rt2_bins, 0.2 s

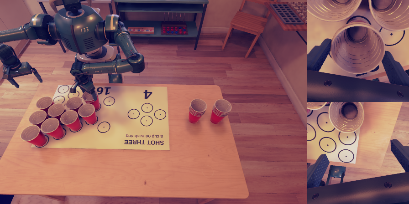R 378 -237 252, 0 0 -100, 34 -94 0, 110. L 369 64 138, 0 0 -100, -58 -81 0, 90. Base. Camera 1020 452 975, -58 0 -81, -1 100 1

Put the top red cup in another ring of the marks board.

0 128 128 128 128 128 128 0 128 128 132 128 128 128 49 128 128 128
